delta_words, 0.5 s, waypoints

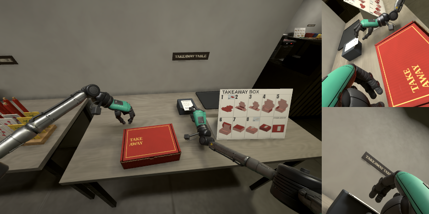R 208 504 570, -10 42 90, -5 -91 42, 26, tips 15 26 124, 24 67 126, 6 67 125, -10 40 66, -21 39 60. L -176 432 411, 0 100 0, -94 0 -35, 12, tips 15 -33 125, 24 -60 125, 6 -60 125, -10 -40 66, -21 -39 59. Base. Head -5 35. Camera 1366, 0 63 78, 100 -1 0

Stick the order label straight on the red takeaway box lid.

R left 3 down 4 away 24 tipaway 0 close 2t500501500i500499500m500499500r500501500l500500500 L right 1 down 1 close 1t500500500i500501500m500500500r500500500l500500500
